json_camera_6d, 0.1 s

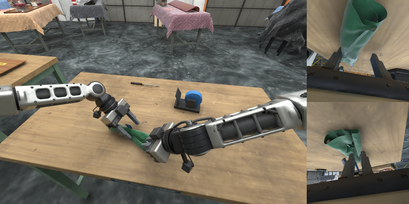R -20 145 460, -56 29 78, -52 60 -60, 16. L -87 112 539, 60 72 35, 36 -63 68, 66. Base. Camera 1324, 0 -73 -68
{"right": {"position": [-0.020, 0.145, 0.460], "rotation": [0.645, 0.742, 0.183, -0.525, 0.604, -0.600], "gripper": 0.016}, "left": {"position": [-0.087, 0.112, 0.539], "rotation": [-0.713, 0.284, 0.641, 0.362, -0.634, 0.683], "gripper": 0.066}, "base": [0.000, 0.000, 0.000]}

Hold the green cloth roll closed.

{"right": {"position": [-0.018, 0.146, 0.458], "rotation": [0.603, 0.770, 0.209, -0.526, 0.581, -0.621], "gripper": 0.016}, "left": {"position": [-0.087, 0.112, 0.539], "rotation": [-0.713, 0.284, 0.641, 0.361, -0.635, 0.683], "gripper": 0.066}, "base": [0.000, 0.000, 0.000]}
